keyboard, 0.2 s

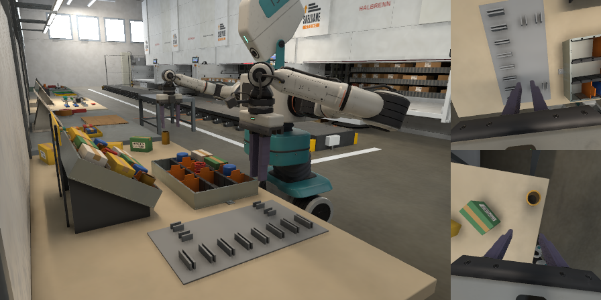R -291 296 1655, 1 100 -1, 85 0 52, 72. L 90 272 794, 0 100 0, -52 0 85, 24. Base. Camera 1259, 0 25 97, 100 -1 0

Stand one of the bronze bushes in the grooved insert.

R> a24 w44
